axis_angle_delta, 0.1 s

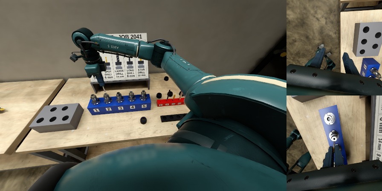R 536 -142 1026, 0 0 -100, 83 -56 0, 4. L 493 266 1052, 0 0 -100, 64 -77 0, 50. Base. Head -40 46. Camera 91 -52 1342, 53 -45 -72, -64 -76 0

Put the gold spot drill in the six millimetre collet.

right position: 0.2 0.2 -0.8; rotation: 0.35 -0.92 -0.17 0.2; gripper: 0.0
left position: 0.0 0.0 0.0; rotation: -0.45 -0.89 0.06 0.1
base: 0.0 0.0 0.0
head: 0.1 0.0
